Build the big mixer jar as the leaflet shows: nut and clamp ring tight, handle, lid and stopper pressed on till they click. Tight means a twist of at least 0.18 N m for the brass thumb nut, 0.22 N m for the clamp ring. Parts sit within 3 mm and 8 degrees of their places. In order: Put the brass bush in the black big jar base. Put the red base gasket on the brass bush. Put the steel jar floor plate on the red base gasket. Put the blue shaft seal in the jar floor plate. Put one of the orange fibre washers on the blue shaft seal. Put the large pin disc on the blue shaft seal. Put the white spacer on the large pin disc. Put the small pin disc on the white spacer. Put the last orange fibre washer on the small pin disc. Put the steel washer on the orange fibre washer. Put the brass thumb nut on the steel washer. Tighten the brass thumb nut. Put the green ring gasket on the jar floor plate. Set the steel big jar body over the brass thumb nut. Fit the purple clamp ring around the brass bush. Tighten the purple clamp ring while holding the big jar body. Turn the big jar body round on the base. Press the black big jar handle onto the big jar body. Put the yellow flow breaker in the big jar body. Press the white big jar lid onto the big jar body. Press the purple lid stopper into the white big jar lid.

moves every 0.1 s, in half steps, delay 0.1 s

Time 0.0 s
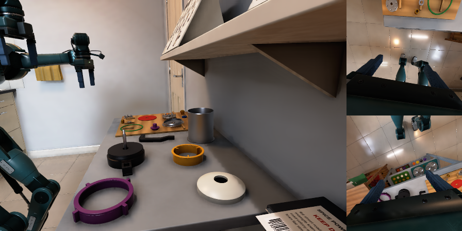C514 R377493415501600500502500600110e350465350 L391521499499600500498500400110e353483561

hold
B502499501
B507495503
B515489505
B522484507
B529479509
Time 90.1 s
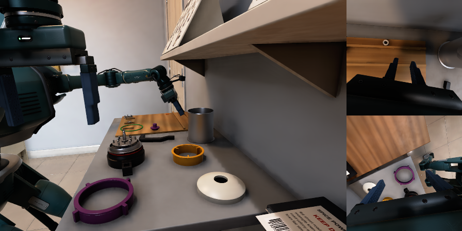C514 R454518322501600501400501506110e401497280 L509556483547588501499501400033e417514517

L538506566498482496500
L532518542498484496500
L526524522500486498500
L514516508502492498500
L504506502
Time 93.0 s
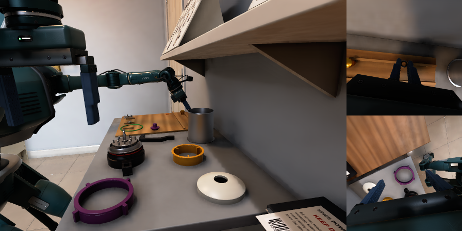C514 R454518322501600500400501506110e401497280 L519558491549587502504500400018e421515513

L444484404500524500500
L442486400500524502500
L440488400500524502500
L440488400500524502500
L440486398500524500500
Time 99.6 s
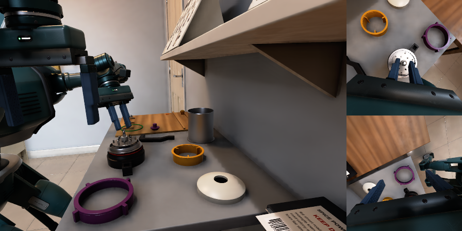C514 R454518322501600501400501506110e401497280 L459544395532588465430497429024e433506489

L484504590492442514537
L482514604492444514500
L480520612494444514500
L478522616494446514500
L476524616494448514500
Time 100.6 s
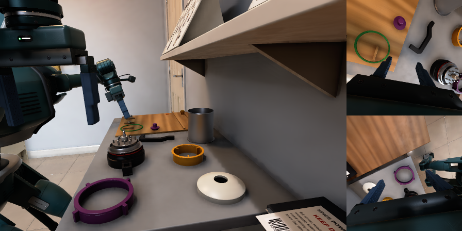C514 R454518322501600501400501506110e401497280 L449551453532594491534479408065e405511527

L474510616494440514500
L474508616494442514500
L476506614494444514500
L476504614496446514500
L474504614496448514500
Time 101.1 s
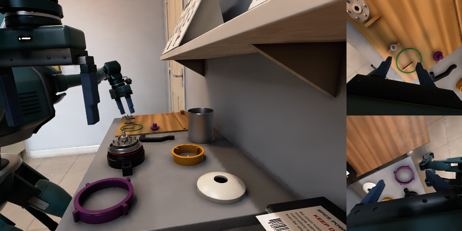C514 R454518322501600501400501506110e401497279 L441554485522598500580482442065e380512540

L474506612494446514500
L474508606494444514500
L478512592494442514500
L482518574494444514500
L488528548494450514500
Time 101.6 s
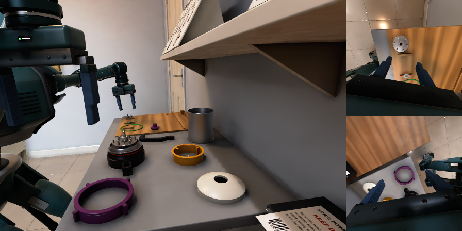C514 R454518322501600501400501506110e401497279 L434556514508600501599493493065e362513542

L494532524496460510500
L498522510500478506500
hold
L500500500500500500500
hold
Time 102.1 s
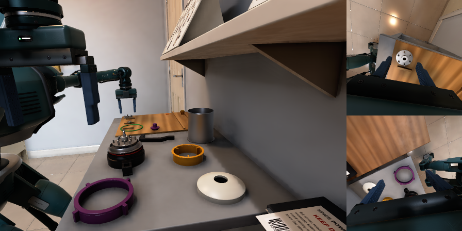C514 R454518322501600500400501506110e401497280 L432561521499600499597501523065e361514542

hold
L500518498500506498500
L502538498502512498500
L502538500
L502526500
L500514500
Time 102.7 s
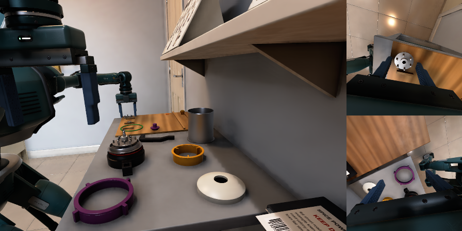C514 R454518322501600500400501506110e401497280 L433568521500600500598500517065e361515542

hold
hold
L500502500500500500460
L500502500500500500460
L500502500500500500460
L502502500500500498460
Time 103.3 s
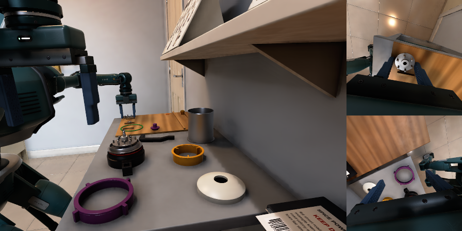C514 R454518322501600501400501506110e401497280 L432569521499600500599501517055e361515542

L502502500500500498490
L502502500500500500490
L502502500500500500490
hold
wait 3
L500480498500504500500
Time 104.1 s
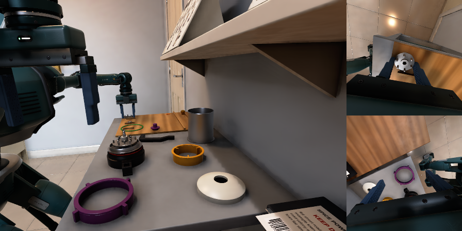C514 R454518322501600501400501506110e401497280 L433569521499600500599501517049e361515542

L502458492500510500500
L506458472500518500500
L510468450500524500500
Re500502500 L516476424500526500500e546492496
L520480404498528500500
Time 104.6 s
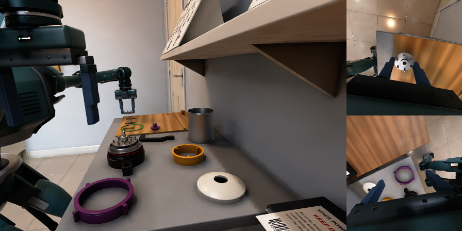C514 R454518322501600500400501506110e401497280 L434561515500600500600500504049e365514542

L522484394500526500500
L522488388500524500500
L524490388498524500500
L524490388498524500500e594492464
L522488388498524500500e594484454
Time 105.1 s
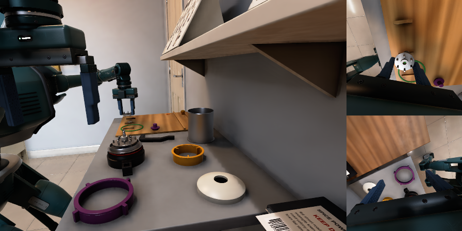C514 R454518322501600500400501506110e401497280 L440557486500600500598500480049e387513537

L522484390500526500500
L522482390500526500500
L522480390498526500500
L522480390498526498500
L522478390498526498500
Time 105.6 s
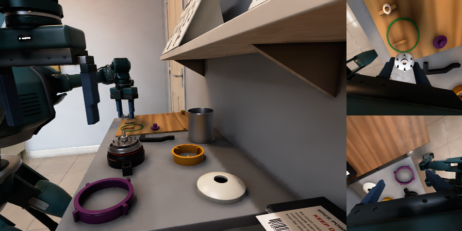C514 R454518322501600500400501506110e401497280 L446552455499600500590501456049e413509521

L522474392500526500500
L522472394500526500500
L522472392498524498500
L522472392498522498500
L522474394500524500500
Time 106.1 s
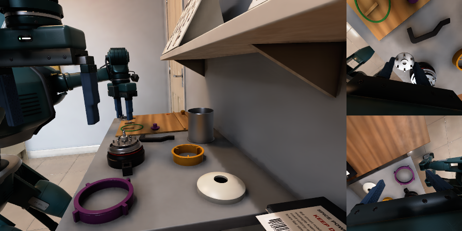C514 R454518322501600500400501506110e401498280 L453545425499600500576501435049e431504495

L522476398500524498500
L520484410498524498500
L516492424498526498500
L512508446498526498500
L508520468500522498500
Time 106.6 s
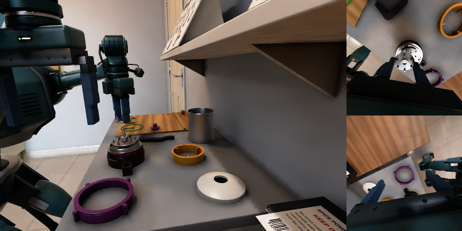C514 R454518322501600500400501506110e401498280 L458540398500600500559500419049e436500468

L506516488500512500500
L502506498
hold
hold
hold
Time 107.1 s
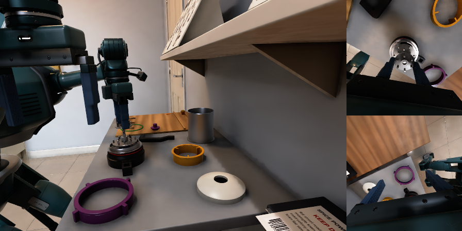C514 R454518322501600500400501506110e401498280 L459543394500600500550500414049e436501464

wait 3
L500504500500502500500
L500508500
L500510500
L500510500
L500510500
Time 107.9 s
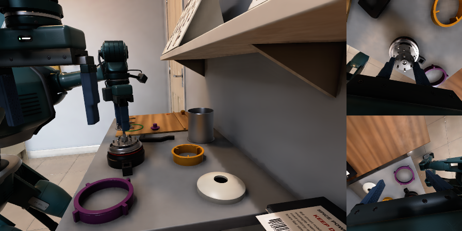C514 R454518322501600500400501506110e401498280 L459544394500600500550500413049e436502464

L500510500
L500512502
L500514502
L502512500
L502510500
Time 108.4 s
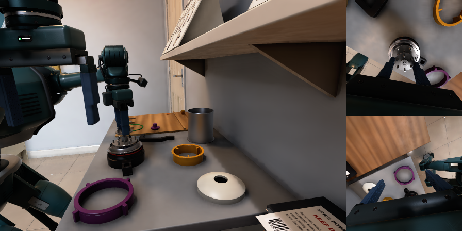C514 R454518322501600501400501506110e401498280 L459548394500600500550500413049e437504465

L500510500
L500512500
L500512500
L502512502
L502510502
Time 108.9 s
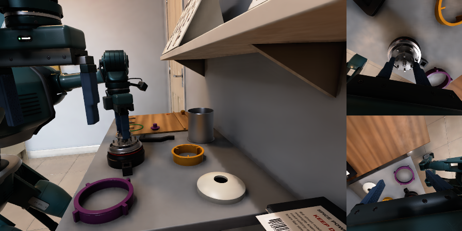C514 R454518322501600500400501506110e401498280 L459550394500600500550500413049e437505465

L502510502
L502500500
hold
hold
hold
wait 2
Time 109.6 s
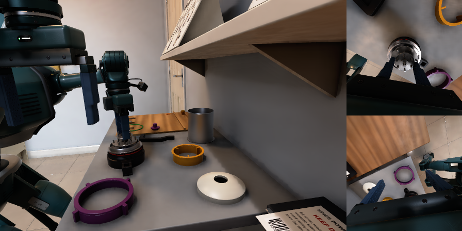C514 R454518322501600500400501506110e401498280 L459551394500600500550500413049e437506465

L502502502
L502508502
L502510502
L502510502502500500500
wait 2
L502500500500500500500
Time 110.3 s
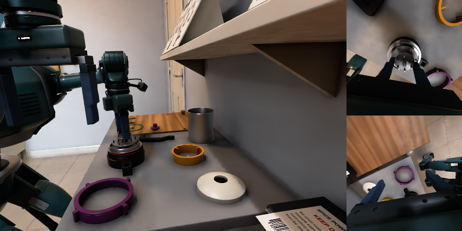C514 R454518322501600500400501506110e401498280 L459551394500600500549500413049e437506465

hold
hold
hold
L500500500
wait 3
L500500500500500500514
L500500500500500500509
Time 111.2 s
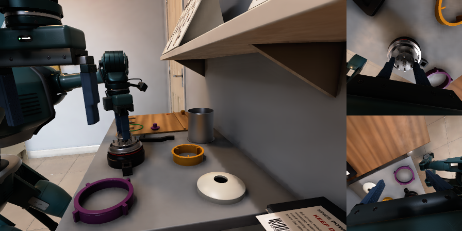C514 R454518322501600500400501506110e401498280 L459551394500600500550500413049e437506465

hold
hold
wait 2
L502480500
L502462504500496500500
L504462518500478500500
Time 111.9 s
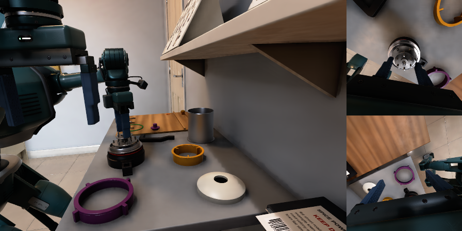C514 R454518322501600500400501506110e401498280 L459548394500600500550500413058e437505465

L508472536500460500500
L514484562500454500500
L518496582500454500478
L522504596500456500500
L524512602500460500500
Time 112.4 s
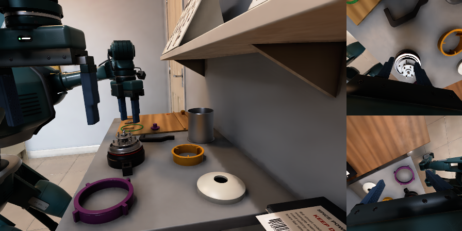C514 R454518322501600501400501506110e401498280 L462543410501600500579500438049e435501476

L524518604500462500500
L522520604498462500500
L522524604498462500500
L524530604500462502500
L524534602500462502500
